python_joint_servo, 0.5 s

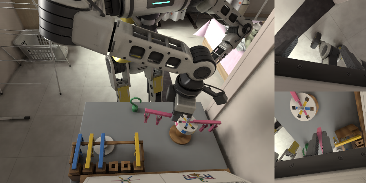R joints 106 30 -111 97 -77 76 10, 451 -111 981, 0 0 -100, 80 -59 0, 11. L joints 48 54 -117 108 -147 48 -82, 219 251 642, 0 0 -100, 26 -97 0, 110. Torso joints 434. Base. Camera 642 -372 1405, -57 34 -74, 43 90 7
right.servo_j([1.859, 0.515, -1.943, 1.699, -1.343, 1.321, 0.172])
right.gripper.move(0.011)
left.servo_j([0.835, 0.943, -2.044, 1.879, -2.560, 0.845, -1.423])
left.gripper.move(0.110)
torso.move(0.434)
base.move(0.000, 0.000, 0.000)

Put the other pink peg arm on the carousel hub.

right.servo_j([1.780, 0.404, -1.934, 1.655, -1.395, 1.279, 0.017])
right.gripper.move(0.000)
